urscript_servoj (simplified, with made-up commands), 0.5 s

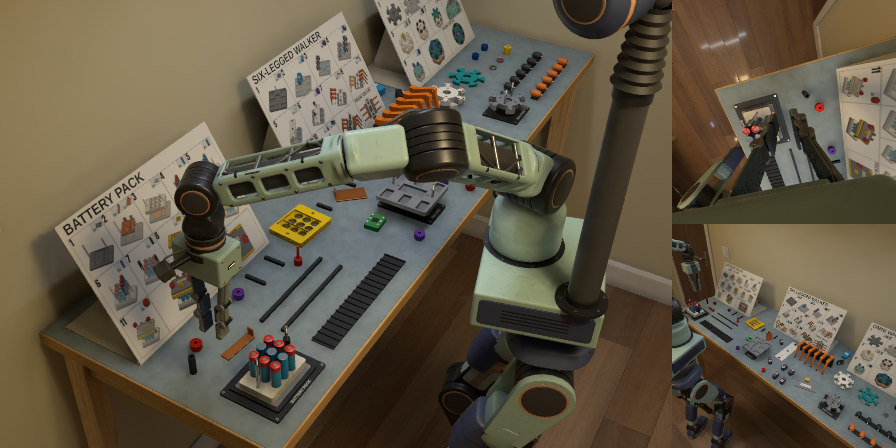R joints -65 53 -54 78 43 70 -66, 517 330 156, 2 -1 -100, 96 -27 2, 22. Torso joints 404. Base. Camera 47 1273 1173, 21 -76 -61, -96 -27 1
servoj([-1.1407, 0.9289, -0.9483, 1.3599, 0.7505, 1.2185, -1.1580])
rq_move(213)
set_torso([0.404])
set_base([0.000, 0.000, 0.0000])

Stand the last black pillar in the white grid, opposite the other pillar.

servoj([-1.0129, 0.9927, -0.8483, 1.2604, 0.7381, 1.1973, -1.3984])
rq_move(204)
